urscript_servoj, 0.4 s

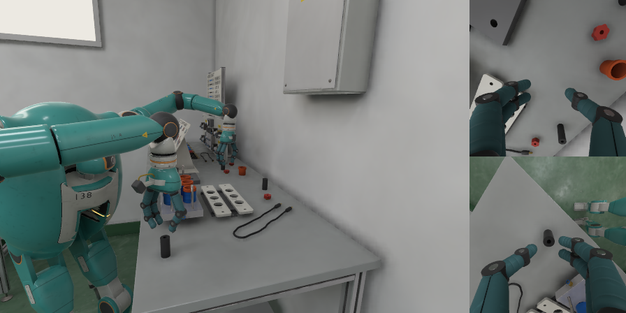R joints 99 44 -66 91 94 -97 -109, 490 -72 94, -4 0 -100, -100 4 4, 33, tips 0 -25 145, 12 25 147, -12 25 147. L joints 74 114 -67 102 -69 81 79, 362 529 108, -2 -3 -100, 29 95 -3, 53, tips 0 36 145, 12 -34 147, -12 -35 146. Torso joints 454. Base. Camera 873 -506 390, -41 89 -22, 91 42 2
servoj([1.7276, 0.7761, -1.1529, 1.5969, 1.6365, -1.6851, -1.9108]) # right
rq_move(188) # right
set_thumb([0.000, -0.025, 0.145]) # right
set_index([0.012, 0.025, 0.147]) # right
set_middle([-0.012, 0.025, 0.147]) # right
servoj([1.2948, 1.9980, -1.1672, 1.7723, -1.2095, 1.4076, 1.3837]) # left
rq_move(147) # left
set_thumb([0.000, 0.036, 0.145]) # left
set_index([0.012, -0.034, 0.147]) # left
set_middle([-0.012, -0.035, 0.146]) # left
set_torso([0.454])
set_base([0.000, 0.000, 0.0000])

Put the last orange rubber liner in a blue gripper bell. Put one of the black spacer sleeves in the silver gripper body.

rq_move(189) # right
set_thumb([0.000, -0.026, 0.145]) # right
set_middle([-0.012, 0.024, 0.146]) # right
servoj([1.2140, 1.9435, -1.2107, 1.4078, -1.1743, 1.4012, 1.2191]) # left
rq_move(146) # left
set_index([0.012, -0.035, 0.147]) # left
set_base([0.000, 0.000, -0.0001])
